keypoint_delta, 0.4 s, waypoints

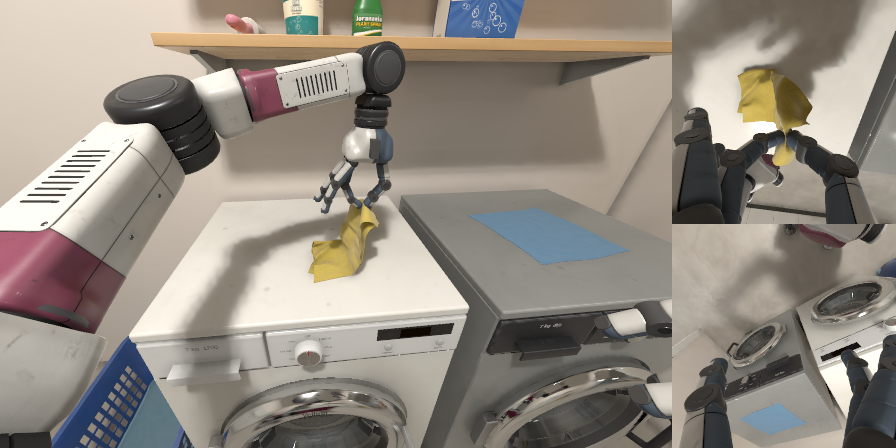R 283 161 67, 5 98 16, -95 0 32, 126, tips 0 -76 145, 23 103 129, 0 74 147, -23 103 129. L 53 210 482, -5 100 -1, 99 5 14, 0, tips 0 11 144, 23 -89 140, 0 -6 145, -23 -78 145. Camera 1211, 0 48 88, 100 0 0

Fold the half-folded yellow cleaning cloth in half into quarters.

R500500500t500500500i500500500m500500500r500499501 L515521502500500500500500500t500495497i500500499m500509497r500500500
